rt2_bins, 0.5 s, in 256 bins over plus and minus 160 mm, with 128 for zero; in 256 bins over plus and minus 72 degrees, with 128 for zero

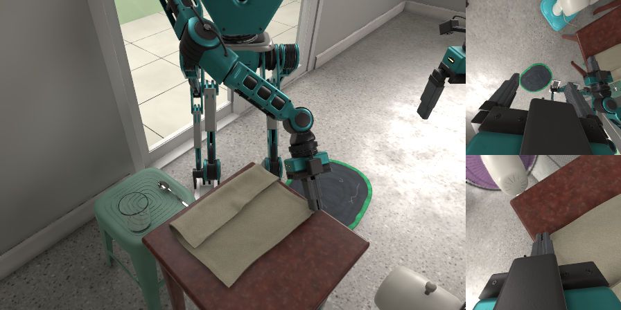R 530 153 520, 64 18 -74, 28 -96 0, 2. L 506 384 775, 0 0 -100, 0 -100 0, 94. Camera 1019 -74 1146, -73 4 -68, 5 100 0

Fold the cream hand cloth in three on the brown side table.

0 116 118 163 129 132 112 254 128 128 128 128 128 128 0
